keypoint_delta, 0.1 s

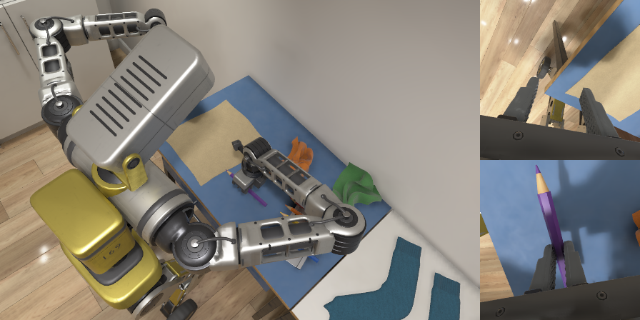R 125 921 463, 0 100 0, 69 0 73, 13. L -175 852 814, 2 98 -21, 89 -11 -44, 55. Base. Camera 1789, 9 85 52, 99 -11 0

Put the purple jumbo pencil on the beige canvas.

R481500524505500505499500498 L498502502505499506505498484 B500500500
